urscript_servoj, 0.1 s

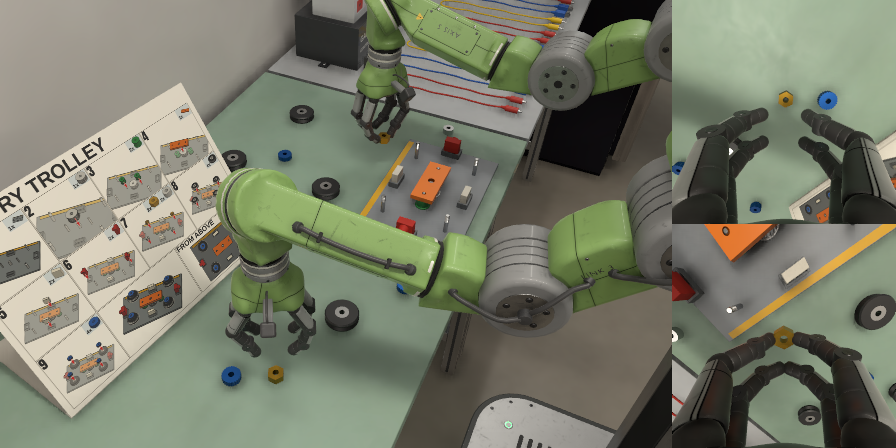R joints 3 8 36 59 134 129 73, 559 -218 73, 1 0 -100, 53 85 1, 16, tips 18 -16 147, 18 16 146, -18 6 143, -18 -6 143. L joints 13 -1 36 71 129 136 -35, 498 296 66, -1 -1 -100, 87 50 -1, 36, tips 18 26 146, 18 -25 147, -18 -26 146, -18 26 146. Torso joints 813. Base. Camera 197 725 785, 31 -65 -69, -90 -44 0
servoj([0.0470, 0.1452, 0.6335, 1.0283, 2.3416, 2.2444, 1.2781]) # right
rq_move(222) # right
set_thumb([0.018, -0.016, 0.147]) # right
set_index([0.018, 0.016, 0.146]) # right
set_middle([-0.018, 0.006, 0.143]) # right
set_ring([-0.018, -0.006, 0.143]) # right
servoj([0.2335, -0.0106, 0.6306, 1.2435, 2.2508, 2.3809, -0.6090]) # left
rq_move(183) # left
set_thumb([0.018, 0.026, 0.146]) # left
set_index([0.018, -0.025, 0.147]) # left
set_middle([-0.018, -0.026, 0.146]) # left
set_ring([-0.018, 0.026, 0.146]) # left
set_torso([0.813])
set_base([0.000, 0.000, 0.0000])

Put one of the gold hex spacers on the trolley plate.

servoj([0.0818, -0.0137, 0.7711, 1.0512, 2.3209, 2.2688, 0.8563]) # right
rq_move(252) # right
set_thumb([0.018, -0.003, 0.142]) # right
set_index([0.018, -0.001, 0.139]) # right
set_middle([-0.018, 0.000, 0.140]) # right
set_ring([-0.018, 0.001, 0.140]) # right
servoj([0.2421, 0.0167, 0.5733, 1.2675, 2.2581, 2.3579, -0.5991]) # left
rq_move(182) # left
set_index([0.018, -0.026, 0.147]) # left
set_ring([-0.018, 0.025, 0.146]) # left
set_torso([0.817])
